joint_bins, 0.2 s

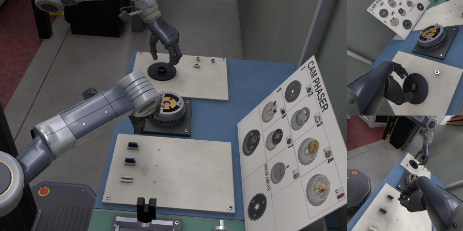R joints 58 62 -96 103 89 -66 -50, 387 -106 103, 0 0 -100, -1 100 0, 0, tips 15 40 124, 23 55 125, 6 55 125, -10 42 56, -22 42 51. L joints 97 35 -96 106 50 -66 -24, 422 262 51, 0 0 -100, -87 49 0, 47, tips 15 -16 124, 24 -78 125, 6 -78 125, -10 -40 66, -21 -39 60. Torso joints 704. Base. Camera 487 -793 802, -1 73 -69, 100 6 4

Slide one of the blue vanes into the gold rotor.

97 128 132 120 119 137 150 0 128 128 128 128 128 128 128 128 128 128 128 128 128 128 128 129 128 127 128 128 128 128 124 128 128 128 128 128 128 128 128 128 128 128 128 128 128 128 129 128 128 128
